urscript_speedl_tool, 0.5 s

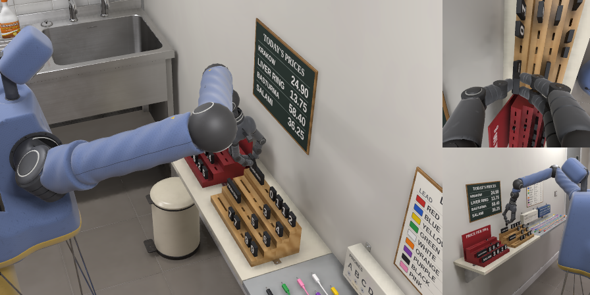R 112 1229 1685, 32 94 14, -86 35 -36, 7, tips 0 -15 175, 15 15 177, -15 15 177. Base. Camera 1449, 0 58 82, 100 -1 0

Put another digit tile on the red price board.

speedl(in_tool([-0.220, 0.081, 0.022, -0.35, -0.01, 0.01]), a=5)
rq_move(255)
set_thumb([0.000, 0.000, 0.000])
set_index([0.000, 0.000, 0.000])
set_middle([0.000, 0.000, 0.000])
set_base([0.000, 0.000, 0.000])
